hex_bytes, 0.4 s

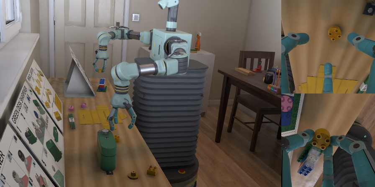R -247 493 2159, -1 100 2, 99 0 13, 20, tips 0 -35 147, 8 5 147, -8 4 146. L -55 522 1233, 0 100 -1, -60 0 -80, 76, tips 0 47 147, 39 -23 146, -40 -23 147. Base. Camera 598, 2 29 96, 100 -7 0

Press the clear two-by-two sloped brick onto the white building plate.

5058677CF82480B876F6F800800800800800800800800800800800800800800800759800800800800800800800800800800800800
